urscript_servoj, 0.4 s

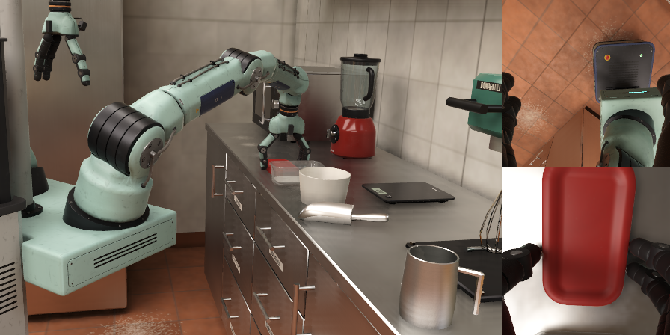R joints -5 68 -6 38 -30 79 27, 838 -164 25, 15 14 -98, 71 -71 1, 98, tips 0 -62 177, 15 58 178, -15 59 178. L joints -35 -16 -19 119 -55 100 81, 341 295 299, 0 0 -100, 0 -100 0, 152, tips 0 92 177, 15 -91 178, -15 -91 178. Torso joints 521. Camera -732 -995 447, 83 50 -24, 53 -85 4
servoj([-0.0888, 1.1873, -0.0977, 0.6550, -0.5233, 1.3755, 0.4706]) # right
rq_move(91) # right
set_thumb([0.000, -0.062, 0.177]) # right
set_index([0.015, 0.058, 0.178]) # right
set_middle([-0.015, 0.059, 0.178]) # right
servoj([-0.6086, -0.2794, -0.3232, 2.0712, -0.9658, 1.7538, 1.4061]) # left
rq_move(0) # left
set_thumb([0.000, 0.092, 0.177]) # left
set_index([0.015, -0.091, 0.178]) # left
set_middle([-0.015, -0.091, 0.178]) # left
set_torso([0.521])

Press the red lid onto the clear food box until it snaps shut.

servoj([-0.0854, 1.1925, -0.0950, 0.6474, -0.5210, 1.3858, 0.4645]) # right
rq_move(94) # right
set_thumb([0.000, -0.063, 0.177]) # right
set_middle([-0.015, 0.053, 0.178]) # right
servoj([-0.6086, -0.2787, -0.3234, 2.0704, -0.9657, 1.7541, 1.4057]) # left
